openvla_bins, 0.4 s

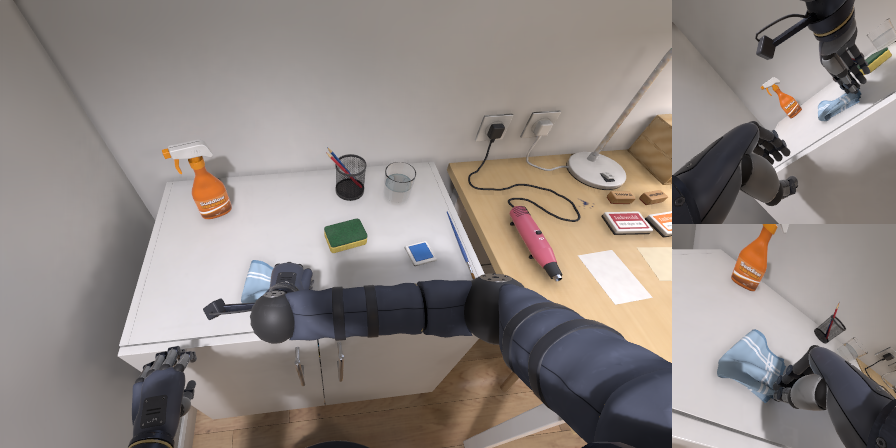R -103 151 713, 0 54 84, 1 -84 54, 0, tips 15 40 126, 22 50 126, 3 49 126, -13 47 122, -28 49 110. L -267 271 616, -9 10 99, 14 99 -9, 31, tips 15 -24 124, 21 -70 125, 4 -70 125, -13 -70 121, -28 -72 109. Camera 1444, 0 -63 -77

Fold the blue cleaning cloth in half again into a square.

125 121 132 151 130 131 0 128 128 128 128 128 128 128 128 128 128 128 128 128 128 128 128 128 128 128 128 128 81 128 128 128 128 128 128 128 128 128 128 128 128 128 128 128
